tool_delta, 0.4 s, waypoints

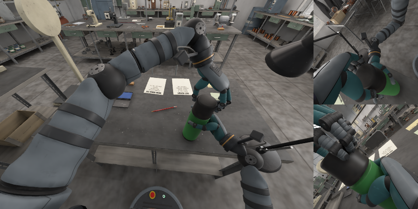R 151 365 265, -93 8 35, 35 0 94, 59, tips 16 14 123, 21 99 126, 4 75 125, -13 86 122, -28 97 106. L 174 271 257, 0 100 0, -81 0 58, 65, tips 15 -8 124, 21 -89 125, 4 -88 125, -12 -81 122, -28 -82 109. Camera 521, 0 74 68, 100 0 0

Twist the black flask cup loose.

R500500500500500500485t503542488i499483503m500493498r500497500l500498500 L500500501500500478486t505453487i499529496m501518498r500501500
